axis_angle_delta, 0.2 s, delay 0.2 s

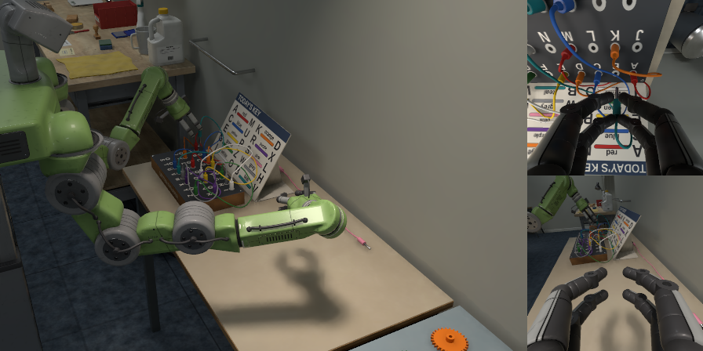R 635 -182 205, 17 92 -36, 98 -18 0, 21, tips 19 -18 147, 18 19 147, -18 18 147, -18 -19 147. L 600 473 153, 52 -2 -86, 4 100 0, 5, tips 18 12 146, 18 -9 146, -18 -5 146, -18 12 147. Base. Camera -60 -1360 1051, 40 78 -49, 89 -45 1

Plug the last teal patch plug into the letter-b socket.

right position: 0.0 0.0 0.0; gripper: 2.1; thumb: 0.0 0.0 0.0; index: 0.0 0.0 0.0; middle: 0.0 0.0 0.0; ring: 0.0 0.0 0.0
left gripper: 1.3; thumb: 0.0 0.2 0.0; index: 0.0 -0.5 0.0; middle: 0.0 1.1 -0.5; ring: 0.0 -1.0 -0.4
base: 0.0 0.0 0.0
